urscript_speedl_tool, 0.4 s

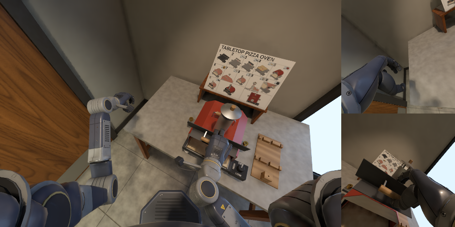R 190 516 243, 33 75 58, 37 -66 65, 44, tips 15 15 124, 24 74 126, 6 74 126, -10 43 56, -22 42 51. L -231 569 472, 4 98 20, -17 21 -96, 39, tips 15 -20 124, 24 -74 125, 6 -74 125, -10 -41 66, -21 -39 59. Base. Head 0 53. Camera 839, 0 80 60, 100 0 0

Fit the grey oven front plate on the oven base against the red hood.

speedl(in_tool([-0.019, -0.132, 0.145, 0.00, 0.00, 0.00]), a=5) # right
rq_move(177) # right
set_thumb([0.000, 0.000, 0.000]) # right
set_index([0.000, 0.000, 0.000]) # right
set_middle([0.000, 0.000, 0.000]) # right
set_ring([0.000, 0.000, 0.000]) # right
set_little([0.000, 0.000, 0.000]) # right
speedl(in_tool([0.000, 0.000, 0.000, 0.00, 0.00, 0.00]), a=5) # left
rq_move(151) # left
set_thumb([0.000, 0.000, 0.000]) # left
set_index([0.000, 0.000, 0.000]) # left
set_middle([0.000, 0.000, 0.000]) # left
set_ring([0.000, 0.000, 0.000]) # left
set_little([0.000, 0.000, 0.000]) # left
set_base([0.000, 0.000, 0.000])
set_head([0.00, 0.00])
